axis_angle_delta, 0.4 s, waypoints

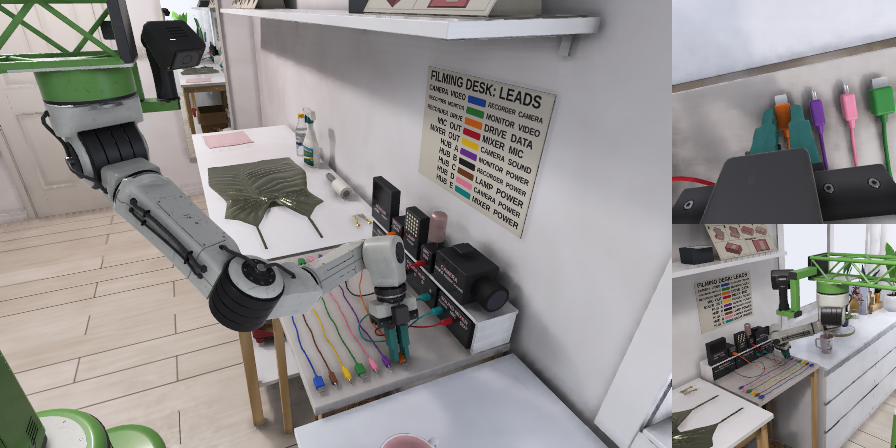R 822 -247 817, -1 -42 -91, -100 1 0, 15. Base. Camera 473 -799 1492, 30 82 -48, 94 -35 -1

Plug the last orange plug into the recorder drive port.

position: -0.6 0.0 1.5; rotation: 0.91 -0.26 0.32 0.1; gripper: 0.0
base: 0.0 0.0 0.0
